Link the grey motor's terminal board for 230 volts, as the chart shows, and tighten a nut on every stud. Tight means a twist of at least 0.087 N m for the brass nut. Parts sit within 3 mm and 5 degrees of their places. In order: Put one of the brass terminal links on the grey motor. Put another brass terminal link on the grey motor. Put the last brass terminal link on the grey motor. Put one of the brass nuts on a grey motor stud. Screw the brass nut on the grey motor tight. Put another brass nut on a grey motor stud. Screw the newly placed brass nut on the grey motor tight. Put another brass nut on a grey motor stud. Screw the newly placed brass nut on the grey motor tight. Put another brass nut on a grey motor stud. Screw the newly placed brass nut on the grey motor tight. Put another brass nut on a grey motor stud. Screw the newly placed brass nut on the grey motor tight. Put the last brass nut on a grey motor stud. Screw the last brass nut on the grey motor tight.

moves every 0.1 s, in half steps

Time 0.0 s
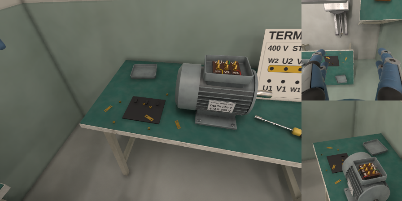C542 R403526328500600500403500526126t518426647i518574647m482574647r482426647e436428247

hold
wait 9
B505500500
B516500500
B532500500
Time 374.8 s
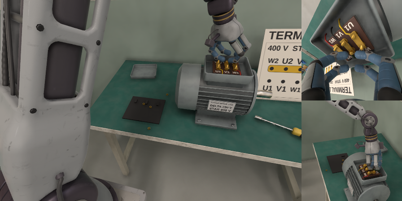C542 R567574382537593505438521576013t518485630i518515631m482514630r482486631e486479314

R499506502500480500500
hold
hold
R500502500500500500500
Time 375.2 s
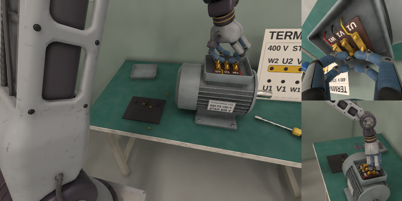C542 R567575382537593507434521572013t518485630i518515631m482514630r482486631e485479313

hold
R500500500t501503500i500497500m500498500r500503499
Rt501505500i500495500m500496500r500505499
R500498500m500496500
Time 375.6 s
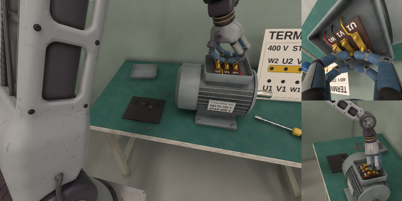C542 R567575382537593507434521572007t519488630i518512631m482512630r482489630e485479313

Rt500501500i500495500m500496500r500505500
Rt500498500i500499500m500495500r500504500
Rr500504500
Ri500500499m500495500r500504500
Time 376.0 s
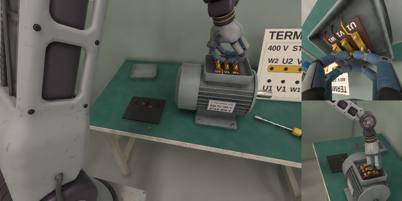C542 R567575382537593507434521572007t519487630i518511631m482507631r482493631e485479313

Rt500502499i500496498m500499499r500502499
Rt500504498i500494497m500496497r500504497
hold
Rt500504499i500493497r500504497
Rr500504498
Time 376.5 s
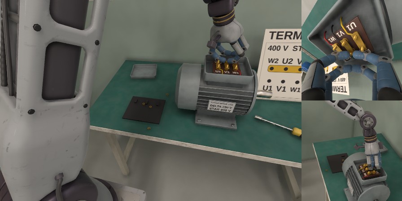C542 R566575382537593507434521572005t519489630i518510631m482507630r482494630e485479313

hold
hold
R500502500500502500500
R501502498500512500500
R504500497500522500500
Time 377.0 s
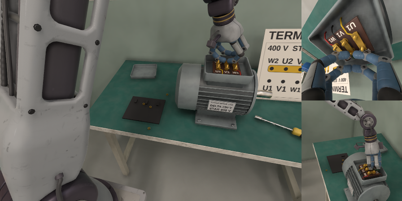C542 R567575382537593506437521574005t519489630i518510631m482507630r482494630e485479314

R505500496502530501500
R505500496502534501500
R505500496500536500500
R503500495500536500500
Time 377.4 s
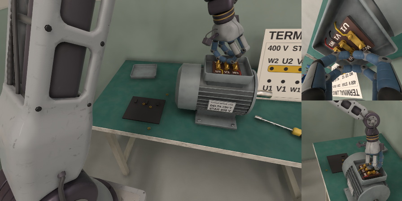C542 R567575381537593497456520588005t519489630i518510631m482507630r482494630e487481316

R503500495500536500500
R503500495500538500500
R503500495500538500500
R503502495500536500500
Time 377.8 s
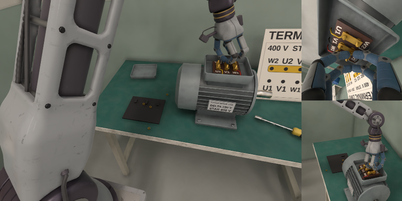C542 R568575379535593487482520596005t519490630i518510631m482507630r482494630e489483320

R502502496500536500500
R500502496500536500500
R501502494500536500500
R501502494500536500500
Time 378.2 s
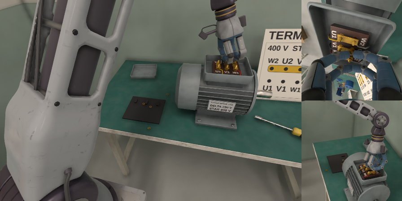C542 R568575378530593478509520598005t519489630i518510631m482507630r482494630e491486323

R501502494500536500500
R498502495500536500500
R498502495500536500500
R498502495500536500500
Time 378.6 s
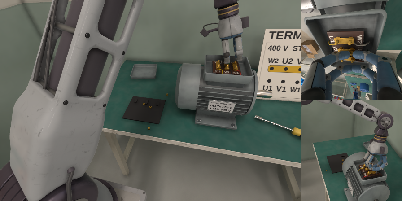C542 R568575377523593471535520592005t519489630i518510631m482507630r482494630e494490326

R498502495500536500500
R498502495500536500500
R497502494500536500500
R497502494500536500500
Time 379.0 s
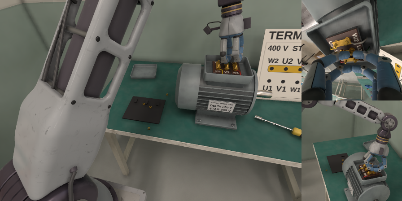C542 R567575376514593466558519579005t519489630i518510631m482507630r482494630e498493328

R497502494500536500500
R497502494500536500500
R496502495500538500500
R496502495499536502500
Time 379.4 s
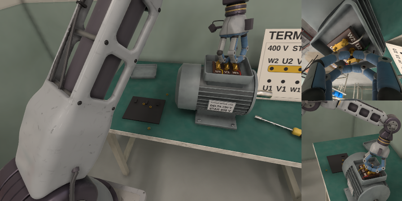C542 R566575375505593464578519560005t519490630i518510631m482507630r482494630e501496329

R496502495499536502500
R496504495500536500500
R496504495500536500500
R495502497500534500500
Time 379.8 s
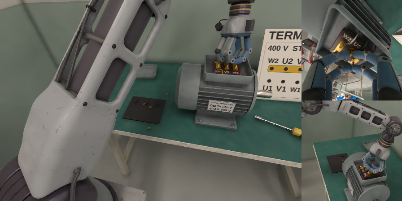C542 R565575374494593464591520536005t519490630i518510631m482507630r482494630e504498330

R496502498500528500500
R496502498500520500500
R498502499500510500500
hold
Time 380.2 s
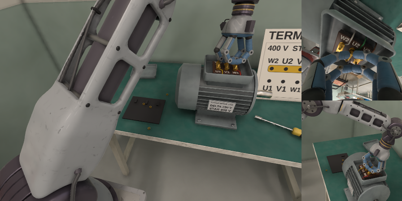C542 R564575374489593466596519522005t519489630i518510631m482507630r482494630e506499329

hold
Rt500502499i500494497
Rt500501499i500497498m500499499r500501499
Rt500499500i500501500m500501500r500499500
hold
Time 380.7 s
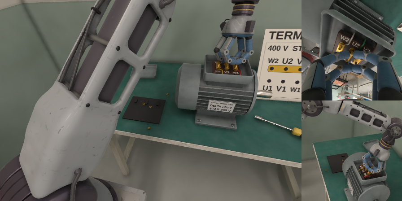C542 R564575374489593466596519522006t519489630i518511631m482508630r482493630e506499329

Rm500501500r500499500
Rt500498500i500502500m500501500r500499500
Rt500497500i500503500m500502500r500498500
Rt500496500i500505500m500503500r500496500
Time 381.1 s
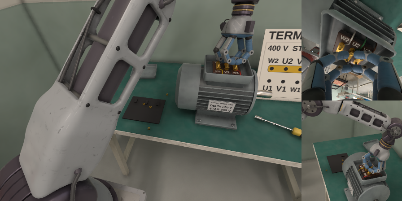C542 R564575374489593466596519522010t519487630i518513631m482509630r482492630e506499329

Rt500498500i500505501m500503500r500497500
Ri500505501
hold
R500496500500496500500
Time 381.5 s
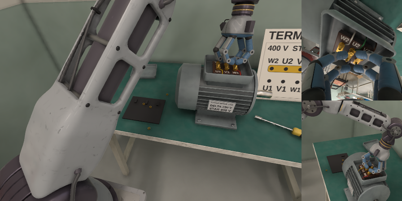C542 R564575374489593466596519522016t519485630i518517631m482511630r482489630e505499329

R503492499500488500500i500500501m500502500r500499500
R504492502498466499500i500498499m500503500r500497500
R507496504498442499500i500497499
R507498508500422500500
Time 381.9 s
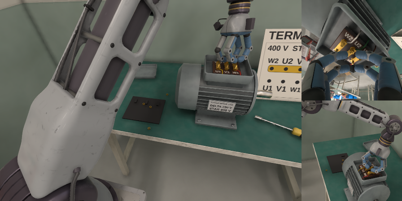C542 R566574374500593463584519551015t519485630i518516631m482514630r482487630e503497330

R509498509500410500500r500498501
R507500513498406499500
R504500514498404499500
R502500513500402500500
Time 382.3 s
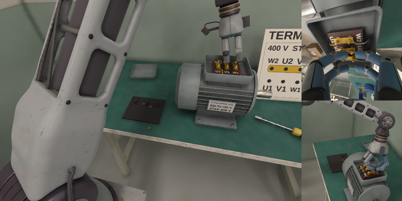C542 R568574377524593472531520593014t519485630i518515631m482514630r482486631e495490326

R500498513500402500500
R497498514500404500500
R494500515500404500500
R494500511501412498500
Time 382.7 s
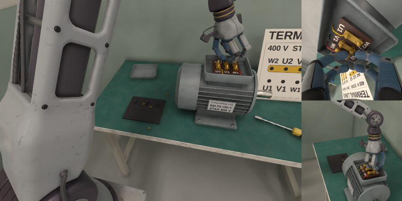C542 R568574381537593494462521590014t519485630i518515631m482514630r482486631e488482318

R494500508501422498500
R495502504500446500500
R496506503500470500500
R499506502500488500500
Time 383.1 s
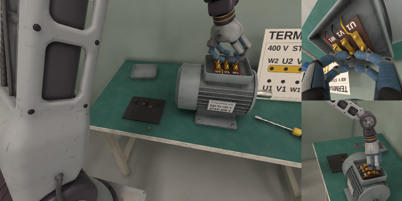C542 R566575382537593507434521572014t519485630i518515631m482514630r482486631e485479313

R500502500
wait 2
Rt500503501i500497500m500498501r500503500
Rt500505501i500495500m500496501r500505500
Ri500495500m500495500r500505500
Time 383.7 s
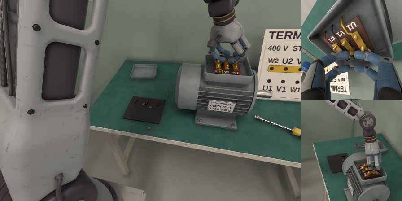C542 R567575382537593507434521572007t519489631i518512631m482512631r482489631e485479313

Rt500504500i500495500m500495500r500505500
Rt500499500i500495500m500495500r500505500
Ri500500499m500495500r500505500
Rt500501499i500498499m500499499r500501499
Rt500504498i500495497m500497497r500503497
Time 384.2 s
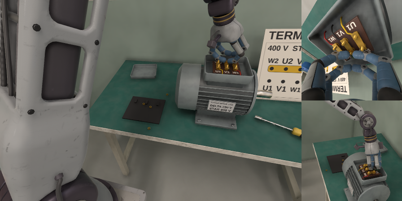C542 R567575382537593507434521572005t519489631i518510631m482507630r482493630e485479313

Rt500504498i500494497m500496497r500504497
Rt500504498i500493497r500505497
Rm500496498r500504498
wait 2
R501502498500502500500
R503502499500512500500
R504502497500522500500
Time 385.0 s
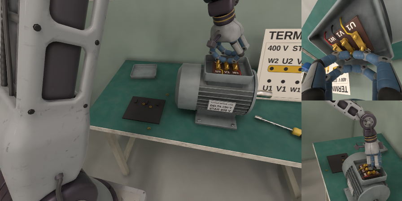C542 R567575382537593506437521575005t519489631i518510631m482507630r482494630e485479314

R504502497500530500500
R505502496500534500500
R505502496500536500500
R503502495500538500500
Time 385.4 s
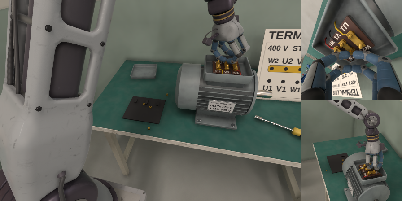C542 R567575381537593497456520587005t519489631i518510631m482507630r482494630e487481317

R503502495500538500500
R503502495500536500500
R503502495500536500500
R502502496501538498500
